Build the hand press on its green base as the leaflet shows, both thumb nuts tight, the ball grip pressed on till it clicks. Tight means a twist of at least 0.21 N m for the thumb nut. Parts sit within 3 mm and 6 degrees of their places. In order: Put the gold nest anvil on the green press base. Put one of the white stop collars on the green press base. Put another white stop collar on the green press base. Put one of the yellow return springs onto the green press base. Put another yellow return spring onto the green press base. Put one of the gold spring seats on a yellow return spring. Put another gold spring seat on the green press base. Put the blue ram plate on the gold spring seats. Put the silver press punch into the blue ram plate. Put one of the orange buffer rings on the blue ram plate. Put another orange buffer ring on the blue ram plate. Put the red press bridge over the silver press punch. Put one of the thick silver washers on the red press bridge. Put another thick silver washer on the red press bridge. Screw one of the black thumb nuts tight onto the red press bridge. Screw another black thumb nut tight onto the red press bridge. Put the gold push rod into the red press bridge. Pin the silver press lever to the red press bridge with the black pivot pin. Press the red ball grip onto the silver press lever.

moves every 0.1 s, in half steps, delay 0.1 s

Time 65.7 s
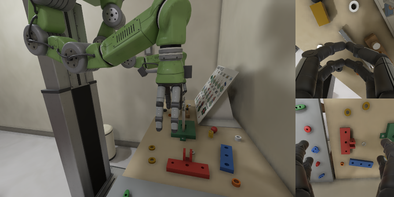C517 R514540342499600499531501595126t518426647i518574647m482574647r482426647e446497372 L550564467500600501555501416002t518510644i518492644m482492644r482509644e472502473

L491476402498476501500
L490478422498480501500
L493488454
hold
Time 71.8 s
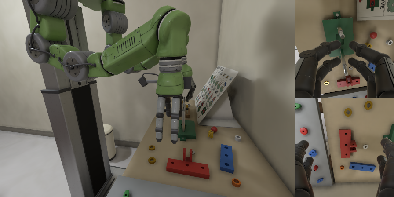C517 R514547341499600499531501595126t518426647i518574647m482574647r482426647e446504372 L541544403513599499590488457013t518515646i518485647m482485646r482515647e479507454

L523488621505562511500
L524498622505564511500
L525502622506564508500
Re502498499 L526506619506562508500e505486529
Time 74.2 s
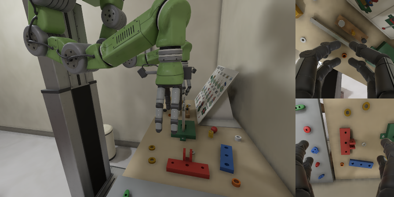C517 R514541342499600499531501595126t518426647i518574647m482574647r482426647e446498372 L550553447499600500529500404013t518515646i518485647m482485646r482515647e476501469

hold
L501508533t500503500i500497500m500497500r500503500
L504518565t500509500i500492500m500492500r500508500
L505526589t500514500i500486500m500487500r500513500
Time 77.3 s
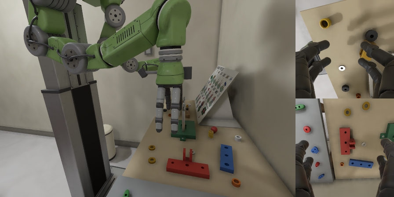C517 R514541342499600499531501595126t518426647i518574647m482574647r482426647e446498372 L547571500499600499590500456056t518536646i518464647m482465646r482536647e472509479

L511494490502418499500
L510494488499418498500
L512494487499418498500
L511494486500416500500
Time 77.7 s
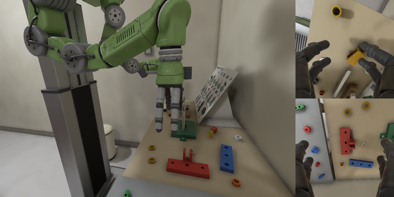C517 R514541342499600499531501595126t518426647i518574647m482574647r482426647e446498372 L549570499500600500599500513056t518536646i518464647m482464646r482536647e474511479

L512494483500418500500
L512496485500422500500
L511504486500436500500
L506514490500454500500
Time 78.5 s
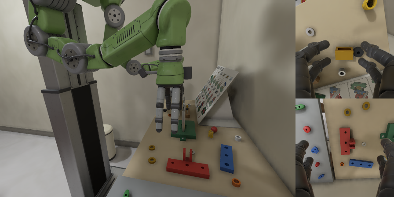C517 R514541342499600499531501595126t518426647i518574647m482574647r482426647e446498372 L553571495500600500565500576056t518536646i518464647m482464646r482536647e477514478

L497522499
L497542499
L496540500
L498522501t500497500i500503500m500503500r500497500
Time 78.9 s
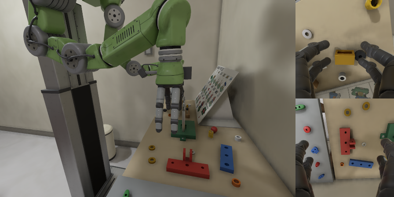C517 R514541342499600499531501595126t518426647i518574647m482574647r482426647e446498372 L553577494500600500566500576056t518536646i518464647m482464646r482536647e477515478

L498510501t500492500i500509500m500508500r500491500
L497506499t500494500i500505500m500504500r500495500
L497504499t500493499i500510498m500510498r500490498
Lt500488497i500519495m500519495r500481495
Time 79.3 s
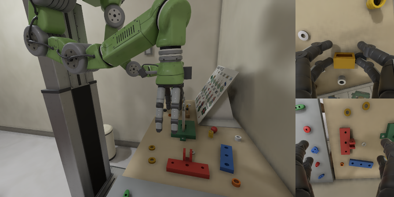C517 R514541342499600499531501595126t518426647i518574647m482574647r482426647e446498372 L553579495500600500565500576044t518530647i518470647m482470646r482531647e477516478

Lt500491498i500514496m500515497r500484496
Lt500492498i500511497m500516496r500484496
Lt500496499i500505499m500517496r500483496
Lt500496499i500505499m500518495r500482495
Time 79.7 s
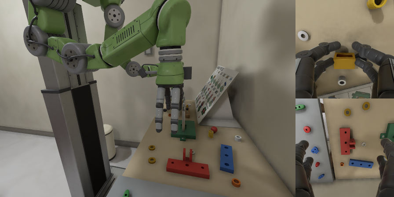C517 R514541342499600499531501595126t518426647i518574647m482574647r482426647e446498372 L553579494500600500565500576017t518519644i518486643m482472646r482527646e477516478

Lt500497499i500504499m500520495r500480495
Lt500507503i500488504m500504501r500497501
L496494502501502502500r500496501
L496480500505508506500m500505501r500495501
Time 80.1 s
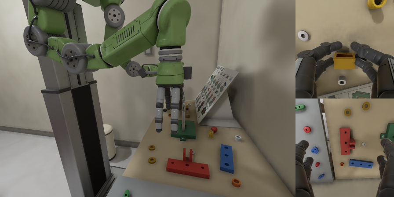C517 R514541342499600499531501595126t518426647i518574647m482574647r482426647e446498372 L553579494500600500566500576020t518520645i518484644m482472647r482528646e477516478

L494470501513518513500m500507500
L492468502525530523500r500493499
L488478504535538529500m500508498r500492498
L487488502544542534500m500501499r500498499
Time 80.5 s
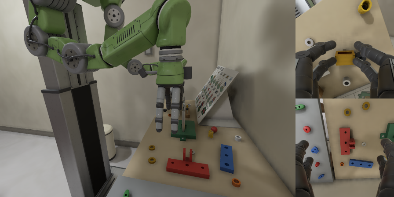C517 R514541342499600499531501595126t518426647i518574647m482574647r482426647e446498372 L551574495490599513577499564031t518524646i518476646m482477647r482523647e480513477

L485494501550544533500m500498499r500501500
Re502502499 L486496498553546529500e513484469
L483498497555546524500m500498500r500502500
L480500496556546519500
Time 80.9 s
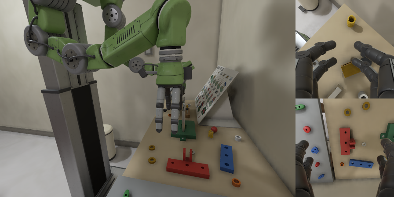C517 R514541342499600499531501595126t518426647i518574647m482574647r482426647e446498372 L548573496480584551593500537032t518524646i518476646m482477646r482523646e485510472

L478502496559546515500r500501500
L477504494559546511500
L478504496554542504500
L480504496543534501500
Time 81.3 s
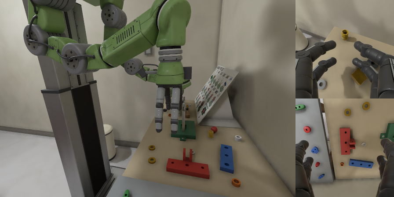C517 R514541342499600499531501595126t518426647i518574647m482574647r482426647e446498372 L545572496496554584600501505032t518524646i518476646m482476646r482524646e480512467

L487502500529524499500
L492502502515512499500
hold
hold
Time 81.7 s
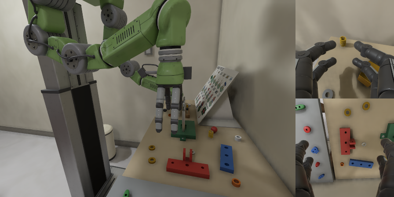C517 R514541342499600499531501595126t518426647i518574647m482574647r482426647e446498372 L543572496509537592600500491032t518524646i518476646m482476646r482524646e474515466

hold
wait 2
L496500502
hold
hold
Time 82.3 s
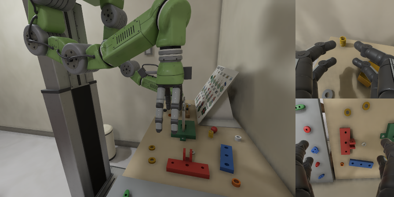C517 R514541342499600499531501595126t518426647i518574647m482574647r482426647e446498372 L543572496508538592600500491032t518524646i518476646m482476646r482524646e474515466

hold
L502484504479486499500t500502500i500498500m500498500r500502500
L503470510458470501500t500503500i500497500m500497500r500503500
L503468514445458497500t500508500i500491500m500492500r500509500
L499480516441454494500t500511500i500489500m500489500r500511500
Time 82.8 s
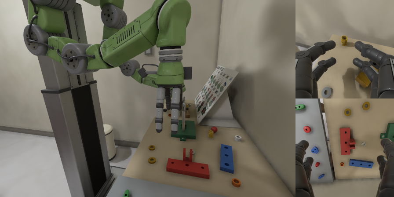C517 R514541342499600499531501595126t518426647i518574647m482574647r482426647e446498372 L543570497500550587600500501035t518525647i518475646m482475646r482525646e475513468

L496486515438450489500m500491500
L492490515440450483500
L489492514444450477500t500501500
L487494513446450473500
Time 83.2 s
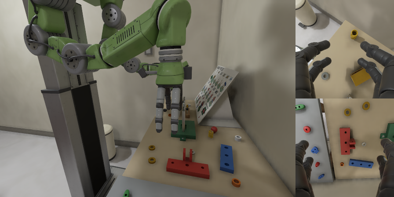C517 R514541342499600499531501595126t518426647i518574647m482574647r482426647e446498372 L542568499480582554594500534055t518536646i518465646m482465646r482535646e478509472

L484494513448450468500
L485496510451452464500
L485498505461458468500
L488500504473468473500
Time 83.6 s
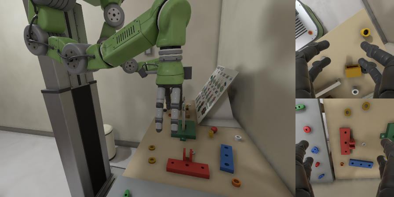C517 R514541342499600499531501595126t518426647i518574647m482574647r482426647e446498372 L540567501489598514576500565056t518536646i518464646m482464646r482536646e471511477

L494500501486482485500
L498498501495494494500
hold
L497500499
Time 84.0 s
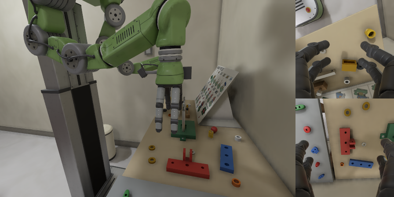C517 R514541342499600499531501595126t518426647i518574647m482574647r482426647e446498372 L539567501500600500565500576056t518536646i518464646m482464646r482536646e466513477

L501502497
L523510488500504500500
L546522481500506500500
L560528477500508500500
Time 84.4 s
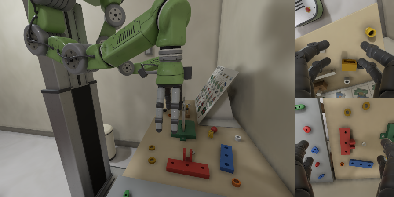C517 R514541342499600499531501595126t518426647i518574647m482574647r482426647e446498372 L541568500500600500566500575056t518536646i518464646m482464646r482536646e467513477

L555532477500506500500
L536536482499504498500
L513538491
L501530497501502497500
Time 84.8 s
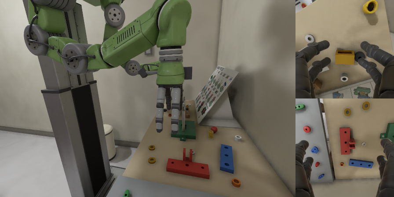C517 R514541342499600499531501595126t518426647i518574647m482574647r482426647e446498372 L551575495499600500569501572056t518536646i518464646m482464646r482536646e476514478

L496518500
L496508500
hold
hold
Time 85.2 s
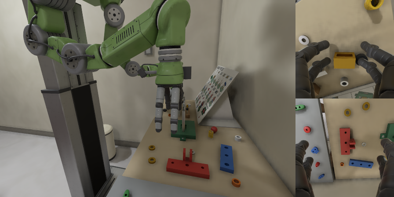C517 R514541342499600499531501595126t518426647i518574647m482574647r482426647e446498372 L552579495501600500570499572056t518536646i518464646m482464646r482536646e476516478

L498506501t500497500i500503500m500503500
Lt500495500i500505500m500505500
Lt500495500
Lt500495500i500505500m500505500
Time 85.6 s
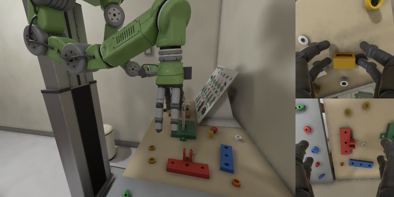C517 R514541342499600499531501595126t518426647i518574647m482574647r482426647e446498372 L552579495501600501570499572051t518533647i518466646m482466646r482535646e476516478

Lt500495500i500505500m500505500
Lm500505500
Lt500496499i500506499m500506499r500493500
Lt500496498i500507498m500508498r500491499
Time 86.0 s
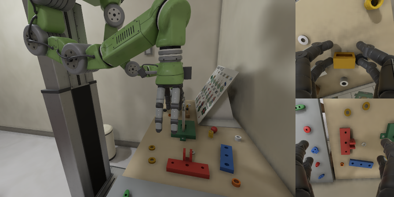C517 R514541342499600499531501595126t518426647i518574647m482574647r482426647e446498372 L552579495501600501570499572040t518527647i518472646m482471647r482535646e476516478

Lt500497499i500505499m500506498r500492500
Lt500495499i500507499m500510498r500488499
Lt500495500i500506499m500511498r500488499
Lt500494499i500507498m500513497r500487498
